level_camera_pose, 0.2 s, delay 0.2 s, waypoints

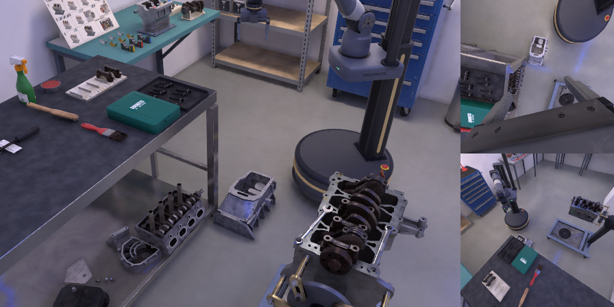R 111 771 1911, 0 100 0, 100 0 -1, 110. Base. Camera 1864, 1 60 80, 100 -2 0
R528693728500600500600500499110 B500500500

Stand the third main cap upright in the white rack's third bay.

R528693728500600500600500500110 B458597481
